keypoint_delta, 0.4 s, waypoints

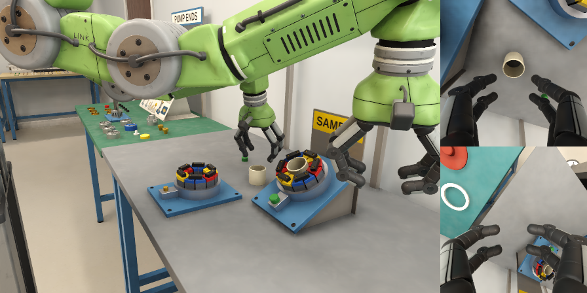R 211 182 398, 5 99 13, -93 1 36, 40, tips 18 -28 131, 18 28 131, -18 27 130, -18 -27 130. L 110 297 867, 14 97 22, -84 0 53, 58, tips 19 37 147, 18 -37 147, -18 -37 146, -18 37 146. Base. Camera 1263, 0 31 95, 100 1 0

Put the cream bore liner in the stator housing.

R500500500504500498496500502t500500500i500500500m500500500r500500500 L499535498505500498497500503t500499500i500500500m500500500r500500500 B500500500
